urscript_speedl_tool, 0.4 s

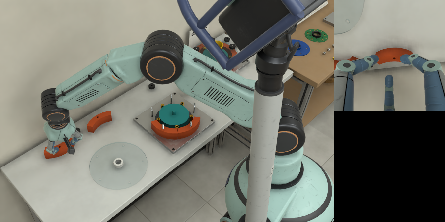R -338 1016 840, -14 95 28, -99 -14 -4, 49, tips 0 -32 147, 28 16 147, -28 16 147. Base. Camera 1932, 0 72 69, 100 -1 0

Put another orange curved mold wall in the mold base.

speedl(in_tool([0.007, 0.031, 0.029, -0.03, 0.02, -0.07]), a=5)
rq_move(167)
set_thumb([0.000, 0.000, 0.000])
set_index([0.000, 0.000, 0.000])
set_middle([0.000, 0.000, 0.000])
set_base([0.000, 0.000, 0.000])
